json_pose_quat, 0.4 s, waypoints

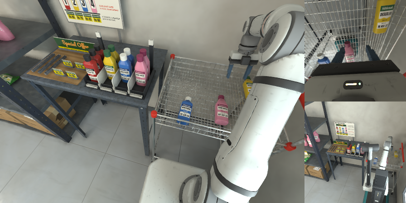R 614 -104 943, -22 -12 -97, 2 -99 12, 67. Base. Camera -4 170 1413, 59 16 -79, 27 -96 0
{"arm": {"position": [0.614, -0.104, 0.943], "rotation": [0.059, 0.992, 0.002, -0.112], "gripper": 0.067}, "base": [0.000, 0.000, 0.000]}

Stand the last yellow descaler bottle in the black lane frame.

{"arm": {"position": [0.692, -0.223, 0.913], "rotation": [0.072, 0.980, -0.002, -0.186]}}
